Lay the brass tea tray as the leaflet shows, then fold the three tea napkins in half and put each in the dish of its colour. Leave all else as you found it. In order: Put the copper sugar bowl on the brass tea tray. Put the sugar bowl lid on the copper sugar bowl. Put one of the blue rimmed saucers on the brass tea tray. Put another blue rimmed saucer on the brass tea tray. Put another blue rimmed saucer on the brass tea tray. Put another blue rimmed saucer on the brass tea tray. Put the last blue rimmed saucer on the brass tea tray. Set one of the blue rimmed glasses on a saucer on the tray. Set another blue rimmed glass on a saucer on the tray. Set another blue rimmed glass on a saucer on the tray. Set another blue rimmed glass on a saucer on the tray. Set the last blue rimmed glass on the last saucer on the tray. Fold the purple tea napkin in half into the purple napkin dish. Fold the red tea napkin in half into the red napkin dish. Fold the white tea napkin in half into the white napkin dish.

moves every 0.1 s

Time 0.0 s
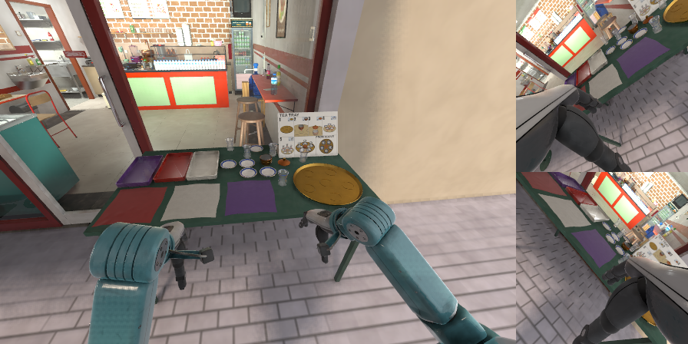C535 R542619337500600500468500595096t515488623i521606624m504606625e596609273 L459606315500600500532500405096t515512623i521394624m504394625e450612248 E482535

hold
B502500497
B508498491
B516496482
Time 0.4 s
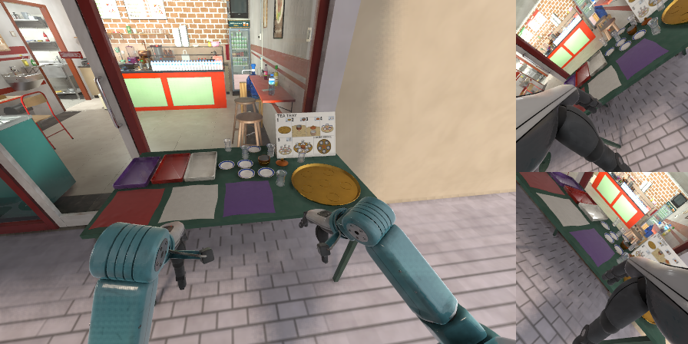C535 R542619338500600500468500595096t515488623i521606624m504606625e596609273 L459606315500600500532500405096t515512623i521394624m504394625e450612247 E482535

B525494472
B532492462
B539490454
B545488447
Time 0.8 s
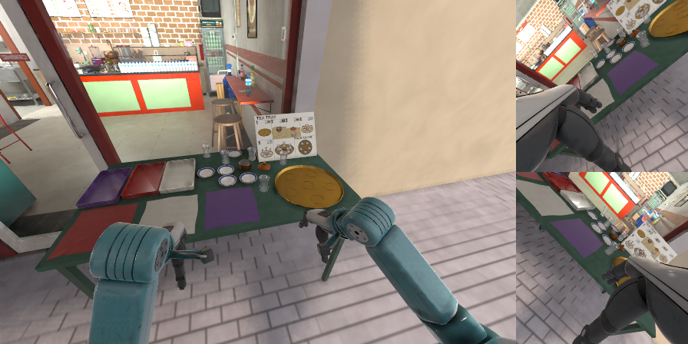C535 R542619338500600500468500595096t515488623i521606624m504606625e595609272 L459606315500600500532500405096t515512623i521394624m504394625e450612245 E482535

B551486440
B556484434
B560483429
B563482426
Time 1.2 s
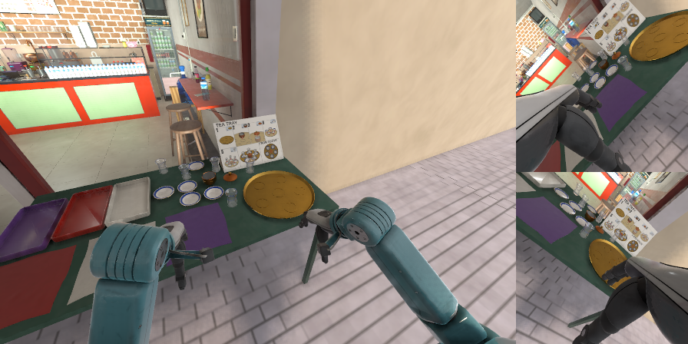C535 R542619338500600500468500595096t515488623i521606624m504606625e595609271 L459606315500600500532500405096t515512623i521394624m504394625e450612243 E482535

B565481423
B567480421
B568480420
B567480420
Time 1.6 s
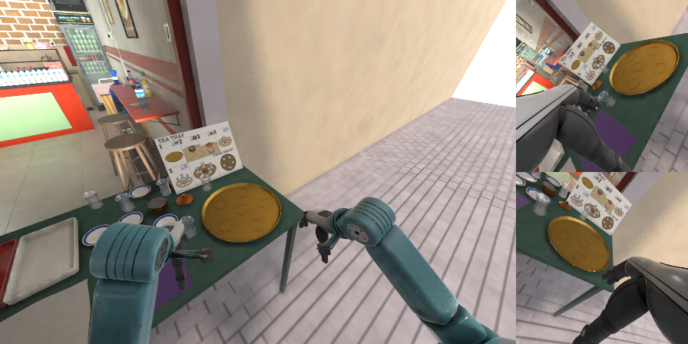C535 R542619337500600500468500595096t515488623i521606624m504606625e595609271 L459606315500600500532500405096t515512623i521394624m504394625e450612242 E482535

B565481422
B563482425
B560483429
B556484434
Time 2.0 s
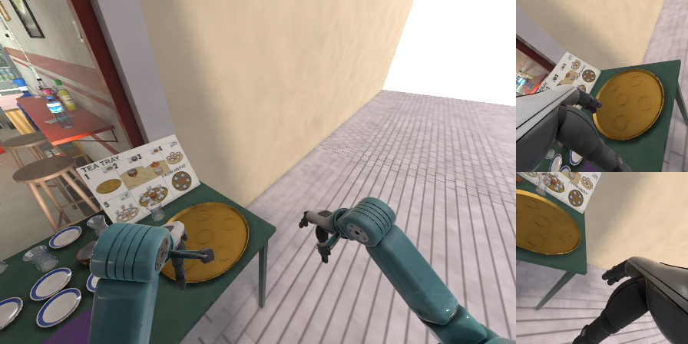C535 R542619337500600500468500595096t515488623i521606624m504606625e595609271 L459606315500600500532500405096t515512623i521394624m504394625e450612243 E482535

B551486440
B545488446
B539490454
B532492462
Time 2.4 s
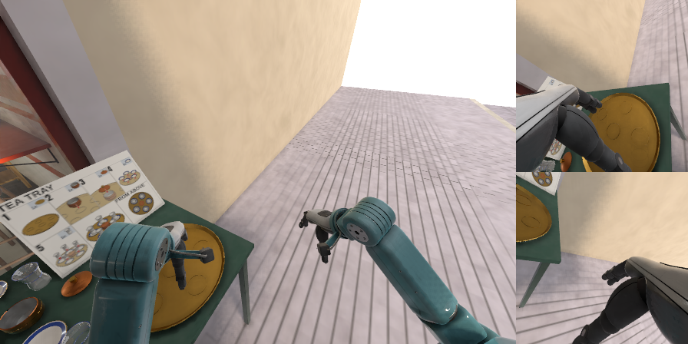C536 R542619337500600500468500595096t515488623i521606624m504606625e595609272 L459606315500600500532500405096t515512623i521394624m504394625e450612245 E482535

B525494471
B517496480
B509498490
hold
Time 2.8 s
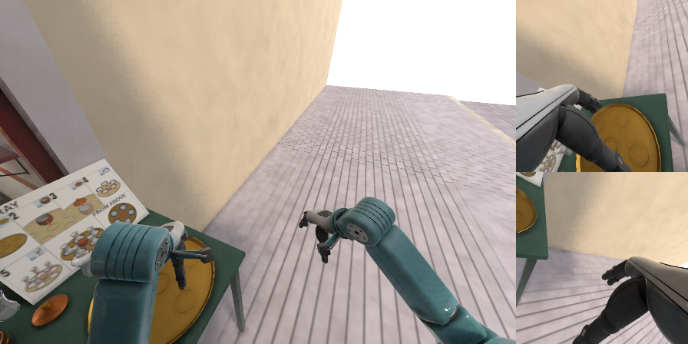C536 R542619337500600500468500595096t515488623i521606624m504606625e596609272 L459606315500600500532500405096t515512623i521394624m504394625e450612247 E482535

hold
hold
hold
hold
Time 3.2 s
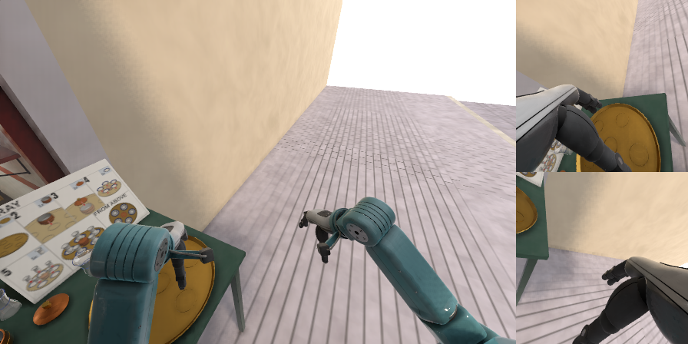C535 R542619337500600500468500595096t515488623i521606624m504606625e596609272 L459606315500600500532500405096t515512623i521394624m504394625e450612248 E482535

E507501
E527503
E558505
E591508
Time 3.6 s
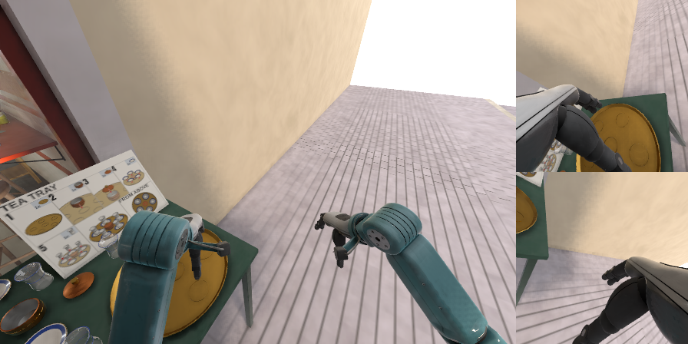C536 R557619331500600500482500598096t515488623i521606624m504606625e601609259 L472606321500600500518500402096t515512623i521394624m504394625e453612256 E491536

E619511
E639513
E648514
E645514
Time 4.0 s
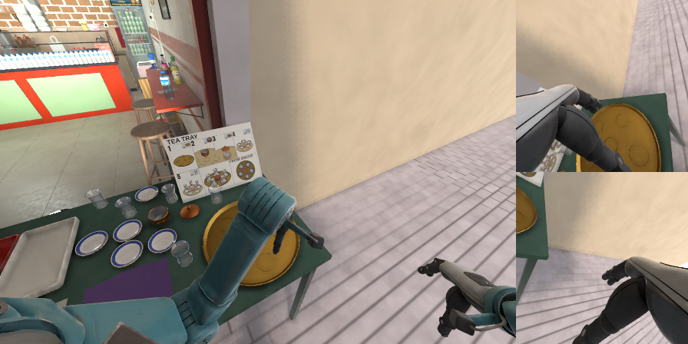C539 R603618285500600500540500591096t515488623i521606624m504606625e599608201 L527605325500600500460500409096t515512623i521394624m504394625e475611281 E525539

E631513
E606510
E573507
hold
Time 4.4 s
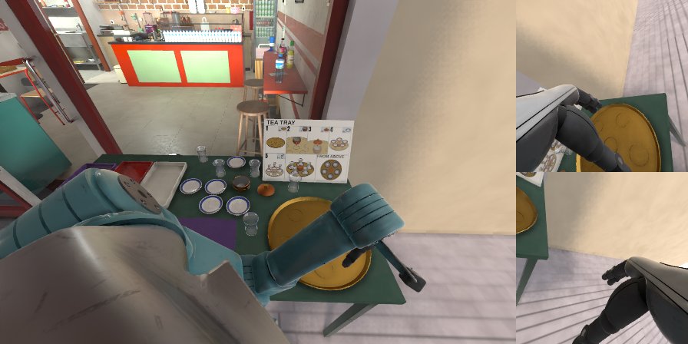C542 R616617238500600500576500565096t515488623i521606624m504606625e576607164 L564604307500600500424500435096t515512623i521394624m504394625e498610290 E550542

hold
hold
hold
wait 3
B501503496
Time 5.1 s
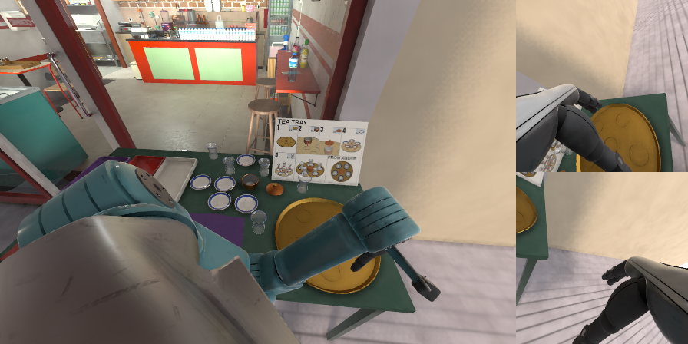C542 R616617235500600500578500563096t515488623i521606624m504606625e574607162 L566604305500600500422500437096t515512623i521394624m504394625e500610290 E552542

B505513483
B510525465
B515534453
B516535452
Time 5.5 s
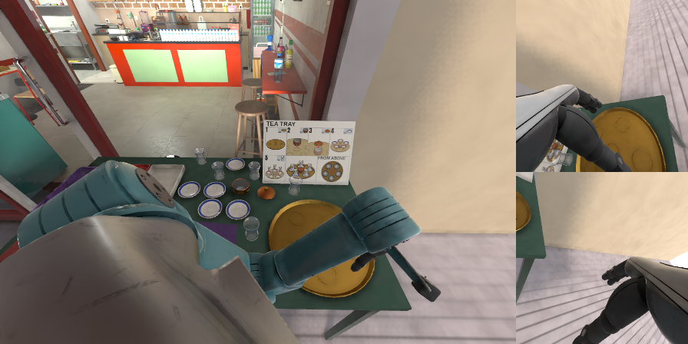C542 R616617235500600500578500563096t515488623i521606624m504606625e574607162 L566604305500600500422500437096t515512623i521394624m504394625e500610290 E552542

B513528461
B506515479
hold
hold
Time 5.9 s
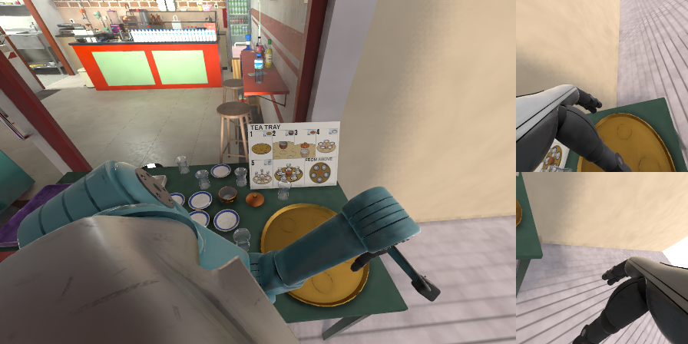C542 R616617234500600500578500563096t515488623i521606624m504606625e574607161 L566604305500600500422500437096t515512623i521394624m504394625e500610289 E552542

hold
hold
hold
hold
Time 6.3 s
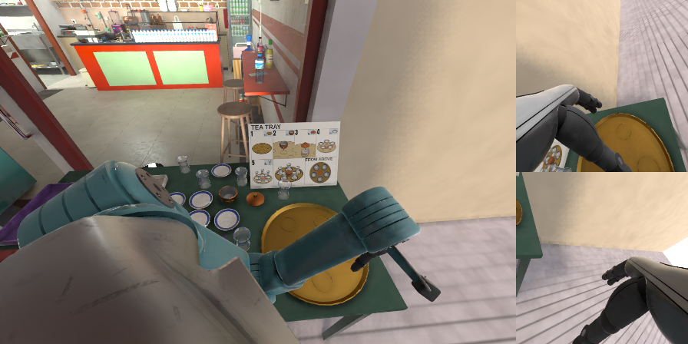C542 R616617234500600500578500563096t515488623i521606624m504606625e574607162 L566604305500600500422500437096t515512623i521394624m504394625e500610290 E552542

L497501504e496501509
L493503510500499500500e491501517
L488505516500498500500e486502523
L486506520500497500500e483502524
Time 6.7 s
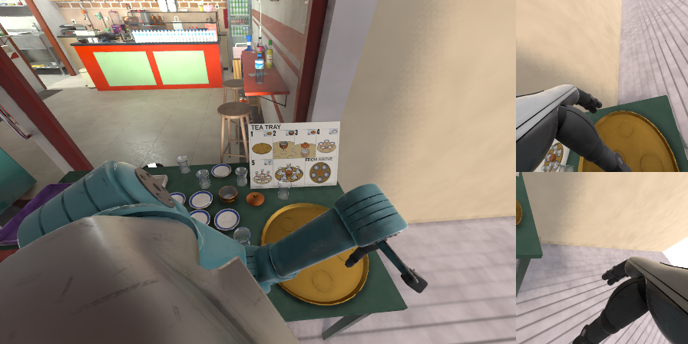C542 R616617235500600500578500563096t515488623i521606624m504606625e574607162 L563606308500600500423500436096t515512623i521394624m504394625e497611295 E552542

L483508525500497500500e478503524
L480509529500497500500e472501529
L476511533500496500500e465499535
L474512536500495500500e462498529
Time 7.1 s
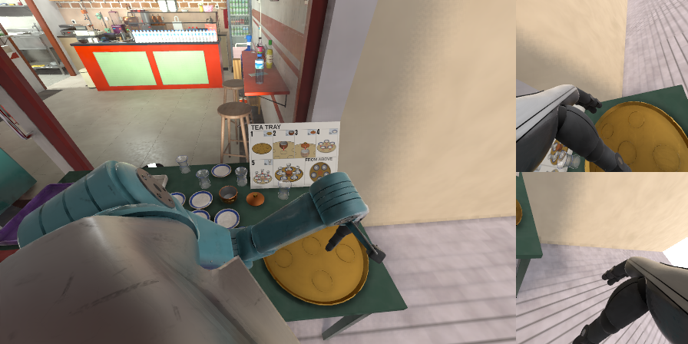C542 R616617235500600500578500563096t515488623i521606624m504606625e574607162 L555609320500600500426500433096t515512623i521394624m504394625e485611307 E552542

L472513537500495500500
L471512537500495500500
L471512537500494500500
L471512538500493500500
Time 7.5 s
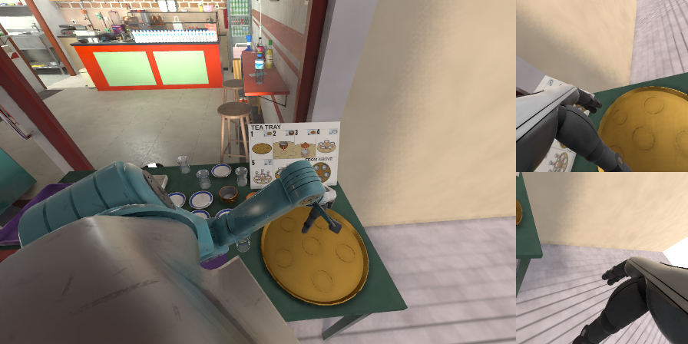C542 R616617235500600500578500563096t515488623i521606624m504606625e574607162 L543614335500600500432500427096t515512623i521394624m504394625e470611313 E552542

L470512537500492500500
L469511536500491500500
L467510535500489500500
L466510535500488501500
